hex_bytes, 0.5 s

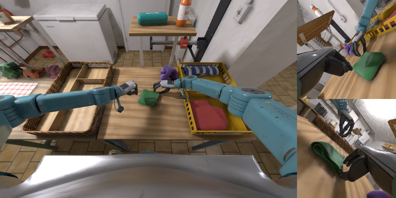R 65 554 421, -49 87 10, -85 -50 19, 30, tips 15 24 124, 21 69 125, 4 69 125. L -78 484 356, 24 93 29, -59 38 -71, 0, tips 13 -51 120, 22 -43 123, 3 -51 126. Base. Head 0 57. Camera 581, 0 84 54, 100 0 0

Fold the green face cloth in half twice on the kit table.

80987A797800800800B17800800800800800800800800800800800800800800800FFF800800800800800800800800800800800800800800
